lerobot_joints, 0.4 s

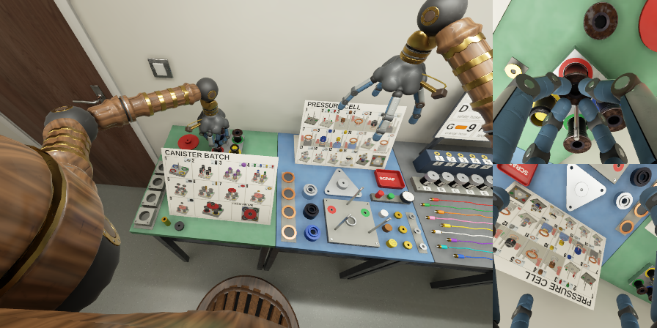R joints 35 74 -63 90 72 -116 -43, 751 -214 1236, 0 0 -100, 0 100 0, 195, tips 0 -110 179, 109 0 179, 0 109 179, -109 0 179. L joints 58 72 -100 92 71 -81 -44, 694 361 950, 0 -1 -100, -15 99 -1, 21, tips 0 20 179, 20 0 179, 0 -20 179, -21 0 179. Torso joints 482. Base. Camera 108 23 1715, 54 18 -82, 31 -95 0
{"right_j1.pos": 35.4, "right_j2.pos": 74.1, "right_j3.pos": -63.3, "right_j4.pos": 90.1, "right_j5.pos": 72.2, "right_j6.pos": -115.5, "right_j7.pos": -43.3, "right_grip.pos": 100, "right_thumb_x.pos": 0.0, "right_thumb_y.pos": -109.6, "right_thumb_z.pos": 178.9, "right_index_x.pos": 109.4, "right_index_y.pos": -0.1, "right_index_z.pos": 179.0, "right_middle_x.pos": 0.0, "right_middle_y.pos": 109.4, "right_middle_z.pos": 179.0, "right_ring_x.pos": -109.4, "right_ring_y.pos": 0.0, "right_ring_z.pos": 179.0, "left_j1.pos": 57.7, "left_j2.pos": 71.7, "left_j3.pos": -99.8, "left_j4.pos": 91.7, "left_j5.pos": 71.4, "left_j6.pos": -80.8, "left_j7.pos": -44.4, "left_grip.pos": 11, "left_thumb_x.pos": 0.0, "left_thumb_y.pos": 20.1, "left_thumb_z.pos": 178.8, "left_index_x.pos": 20.3, "left_index_y.pos": 0.4, "left_index_z.pos": 178.7, "left_middle_x.pos": 0.0, "left_middle_y.pos": -20.3, "left_middle_z.pos": 179.1, "left_ring_x.pos": -20.8, "left_ring_y.pos": 0.0, "left_ring_z.pos": 179.2, "t1.pos": 481.7, "forward.pos": 0.0, "left.pos": 0.0, "turn_left.pos": 0.0}

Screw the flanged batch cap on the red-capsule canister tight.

{"right_j1.pos": 35.4, "right_j2.pos": 74.2, "right_j3.pos": -63.2, "right_j4.pos": 90.1, "right_j5.pos": 72.3, "right_j6.pos": -115.6, "right_j7.pos": -43.3, "right_grip.pos": 100, "right_thumb_x.pos": 0.0, "right_thumb_y.pos": -109.6, "right_thumb_z.pos": 178.9, "right_index_x.pos": 109.3, "right_index_y.pos": -0.1, "right_index_z.pos": 179.0, "right_middle_x.pos": 0.0, "right_middle_y.pos": 109.3, "right_middle_z.pos": 179.0, "right_ring_x.pos": -109.3, "right_ring_y.pos": -0.1, "right_ring_z.pos": 179.0, "left_j1.pos": 57.8, "left_j2.pos": 70.7, "left_j3.pos": -98.6, "left_j4.pos": 91.7, "left_j5.pos": 70.4, "left_j6.pos": -81.9, "left_j7.pos": -28.8, "left_grip.pos": 11, "left_thumb_x.pos": 0.0, "left_thumb_y.pos": 20.5, "left_thumb_z.pos": 179.2, "left_index_x.pos": 20.8, "left_index_y.pos": 0.4, "left_index_z.pos": 179.0, "left_middle_x.pos": 0.0, "left_middle_y.pos": -20.3, "left_middle_z.pos": 179.0, "left_ring_x.pos": -19.9, "left_ring_y.pos": 0.0, "left_ring_z.pos": 178.8, "t1.pos": 480.6, "forward.pos": 0.0, "left.pos": 0.0, "turn_left.pos": 0.0}
